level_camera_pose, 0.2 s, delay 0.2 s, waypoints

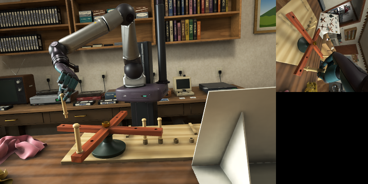R -291 138 703, -27 83 -49, 88 0 -47, 1, tips 15 35 125, 16 59 126, 6 44 68, -10 41 61, -21 40 55. Base. Camera 348, -1 19 98, 100 7 0
R427534426473583451588500453001t500500500i500500500m500500500r500500500l500500500 B500500500

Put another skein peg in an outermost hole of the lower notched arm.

R425538426473583451587500451000t500508498i501493498 B500501500
